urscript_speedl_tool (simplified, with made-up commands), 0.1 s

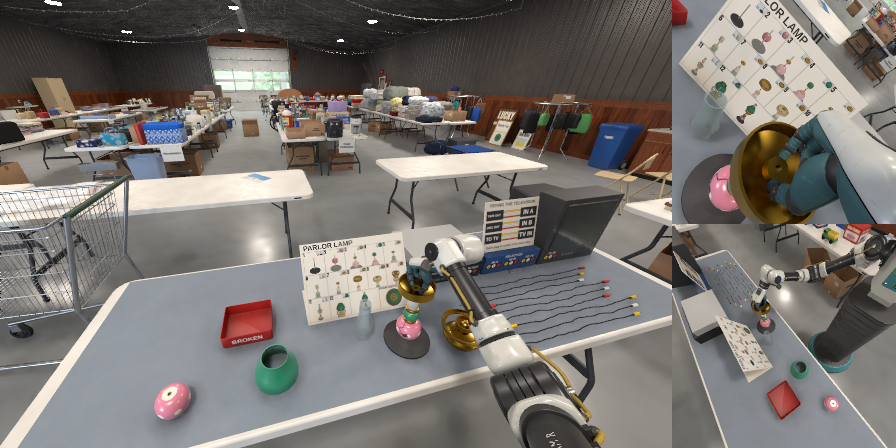R 251 548 609, 0 100 0, -48 0 88, 14, tips 15 27 124, 15 66 125, 7 45 63, -10 43 56, -22 42 51. Base. Camera 1530, 0 47 88, 100 0 0

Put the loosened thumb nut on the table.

speedl(in_tool([0.011, -0.003, -0.149, 0.00, 0.00, 0.00]), a=5)
rq_move(255)
set_thumb([0.000, 0.000, 0.000])
set_index([0.000, 0.000, 0.000])
set_middle([0.000, 0.000, 0.000])
set_ring([0.000, 0.000, 0.000])
set_little([0.000, 0.000, 0.000])
set_base([0.000, 0.000, 0.00])
